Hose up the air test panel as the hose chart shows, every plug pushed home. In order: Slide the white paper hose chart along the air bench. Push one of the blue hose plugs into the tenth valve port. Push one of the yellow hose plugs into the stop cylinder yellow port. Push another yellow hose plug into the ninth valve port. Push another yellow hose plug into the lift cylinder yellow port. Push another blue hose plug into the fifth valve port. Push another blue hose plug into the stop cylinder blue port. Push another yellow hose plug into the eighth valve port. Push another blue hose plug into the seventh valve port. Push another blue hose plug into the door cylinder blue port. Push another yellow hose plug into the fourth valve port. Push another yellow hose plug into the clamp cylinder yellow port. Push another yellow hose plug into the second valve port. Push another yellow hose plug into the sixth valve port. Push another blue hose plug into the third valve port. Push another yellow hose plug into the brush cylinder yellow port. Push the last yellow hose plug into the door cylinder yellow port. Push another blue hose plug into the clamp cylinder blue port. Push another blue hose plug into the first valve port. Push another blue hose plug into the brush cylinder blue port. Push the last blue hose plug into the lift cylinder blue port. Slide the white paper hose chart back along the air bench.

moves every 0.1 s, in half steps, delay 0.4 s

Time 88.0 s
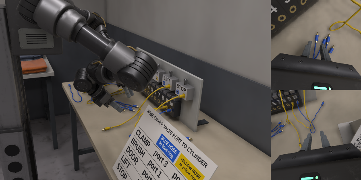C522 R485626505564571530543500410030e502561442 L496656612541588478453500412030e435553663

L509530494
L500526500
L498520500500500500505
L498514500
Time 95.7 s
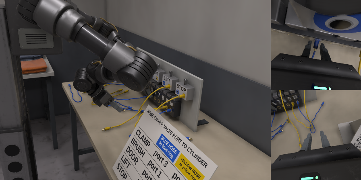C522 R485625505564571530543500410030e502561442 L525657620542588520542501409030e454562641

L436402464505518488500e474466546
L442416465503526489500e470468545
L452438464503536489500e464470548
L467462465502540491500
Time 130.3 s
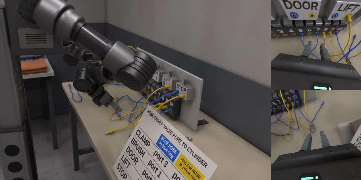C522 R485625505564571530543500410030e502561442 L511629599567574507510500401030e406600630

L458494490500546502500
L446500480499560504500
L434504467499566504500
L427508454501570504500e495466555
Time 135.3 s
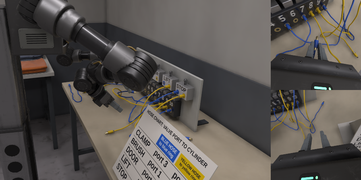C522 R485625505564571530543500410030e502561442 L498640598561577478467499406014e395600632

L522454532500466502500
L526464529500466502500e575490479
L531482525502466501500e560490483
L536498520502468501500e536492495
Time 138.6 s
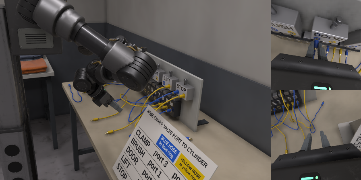C522 R485625505564571530543500410030e502561442 L523625621558577527542500409014e427585642

L518502508
hold
hold
hold
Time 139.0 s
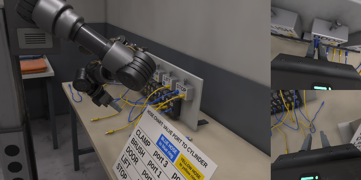C522 R484625505564571530543500410030e502561442 L524625621558577527542500409014e428584642

L509502504
L500500500
L498500499
hold
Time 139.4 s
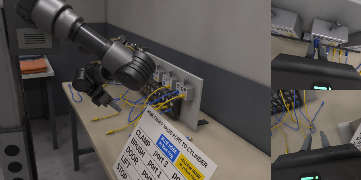C522 R484625505564571530543500410030e502561442 L524625621557577527542501409014e428584641

L500500498
hold
L500500498500500500516
hold
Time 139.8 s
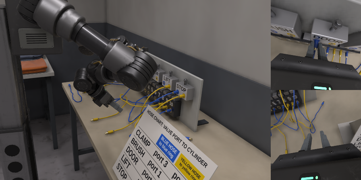C522 R485626505564571530543500410030e502561442 L524625621558577527542500409014e427585642

hold
hold
hold
hold
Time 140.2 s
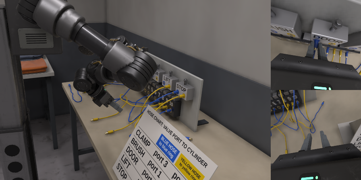C522 R485625505564571530543500410030e502561442 L524625621558577527542500409014e428584642

L498498500
L487488499500502500500
L471476499
L451472500500506500500e465530484
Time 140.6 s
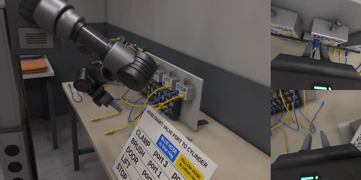C522 R485625505564571530543500410030e502561442 L524625621558577527542500409030e427584642

L433476502500510500500
L422482509500518500500
L415492515500524500500e427522506
L421504524500534500500e410492551
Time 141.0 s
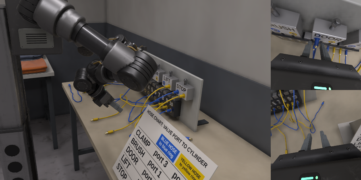C522 R485626505564571530543500410030e502561442 L521622621558577527542500409030e425587640

L430514532500544502500e392472572
L433520537500550502500e387464567
L435522539500550500500
L441520535500542498500
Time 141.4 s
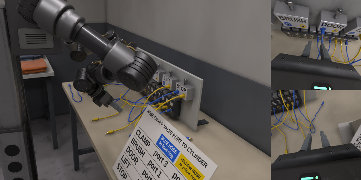C522 R485626505564571530543500410030e502561442 L505618622562576519529500404030e412594638

L450516531500534498500
L465514523500524500500
L477510516500516500500
L487506507500508500500
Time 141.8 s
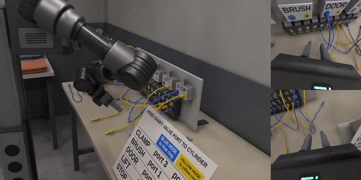C522 R485625505564571530543500410030e502561442 L490622630564577497495500400030e389587652

hold
hold
L500500500
hold
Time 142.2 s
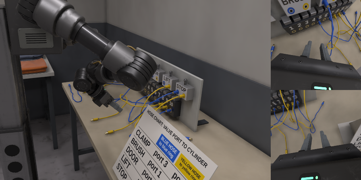C522 R485625505564571530543500410030e502561442 L482625635562577484475500403030e378581657

B502500507
B505500520
B508500535
L499502504 B510500547
R501500504 B513501558
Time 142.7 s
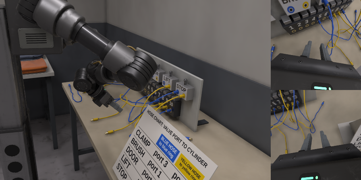C522 R485625505564571530543500410030e502561442 L481626635562577484474500403030e377581657

B515501565
L498500500 B515501569
R500500502 B516501571
B516501571
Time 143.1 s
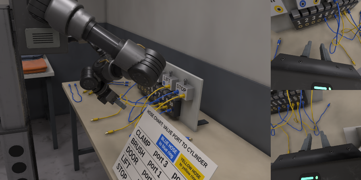C522 R489625515560571536551500414030e512561455 L473625645563577490484500401030e367581657

B515501567
B513501560
B511501550
R499500496 B508501538
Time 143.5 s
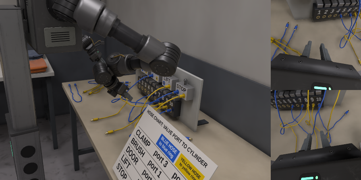C522 R495625539552571548568500427030e530561484 L451626662564577503505500400030e345581652

L501498498 B505500524
B503500510
R501498496 L503498497
hold
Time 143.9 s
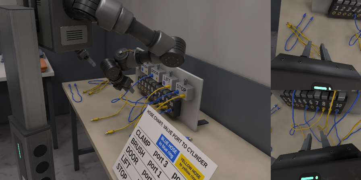C522 R495626561542571557581500441030e540561513 L430626674563577515523500403030e328581643

hold
hold
hold
R500502500498498500500
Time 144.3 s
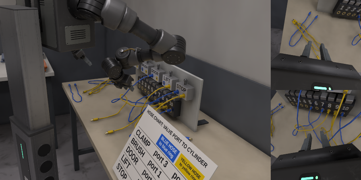C522 R495625566539571558583500444030e542561520 L425626676562577518528500404030e324581641

R498508499496494499500
R495514497491488496500
R490522494484482494500
R488530493478474493500
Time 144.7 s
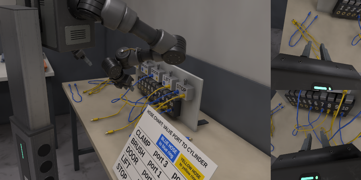C522 R495625566539571559583500444030e542561520 L425626676562577518528500404030e324581641

R485536491473466492500
R483542488469460491500
R479546482467452492500
R478550479465446492500e502490516
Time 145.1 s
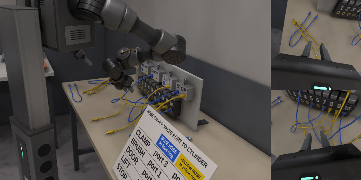C522 R494628565536574556588494452030e542561521 L425625676562577518528500404030e324581641

R477550475464440495500e502490510
R476552469462436497500e505496503
R477550465463428499500e501494506
R476546463466424502500
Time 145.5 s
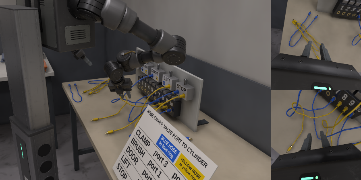C522 R490638562526584548597480483030e542561521 L425625675562577518528500404030e324581641

R475542459468424506500
R475536459471424509500
R477530456475422514500
R479524456478422520500
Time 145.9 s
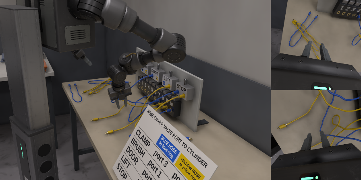C522 R485649556509594532591479536030e542560523 L425625676562577518528500404030e324581641

R481516457481426523500
R483510457486430526500
R484504461491434529500
R485500465493440531500
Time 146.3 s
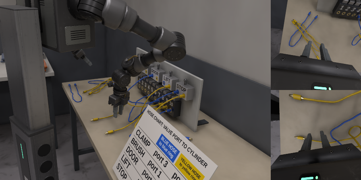C522 R479657547490599510555498584030e542558525 L425626676562577518528500404030e324581641

R488496470496444532500
R489492474499452531500
R492490477501458529500
R493490481502464526500e500500500
